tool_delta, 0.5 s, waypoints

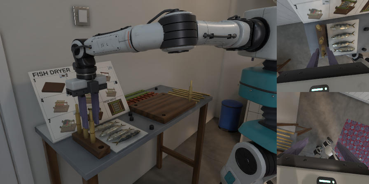R 746 149 1059, 0 100 0, 82 0 -57, 128. L -171 304 584, 0 100 0, 68 0 73, 32. Base. Camera 412, 0 31 95, 100 0 0

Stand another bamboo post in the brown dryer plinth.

R500500500 L500500506500500500468 B500500500
